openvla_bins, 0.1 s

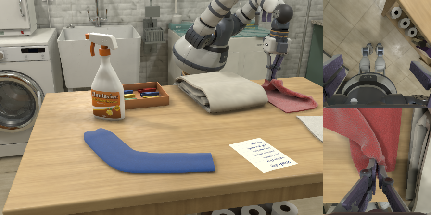R 417 -120 1271, -7 93 37, -97 3 -24, 3. L 461 -388 1535, 0 92 39, -56 32 -76, 120. Camera 1296, 0 -92 -39

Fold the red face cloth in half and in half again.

127 128 129 132 133 115 0 128 128 128 128 128 128 255
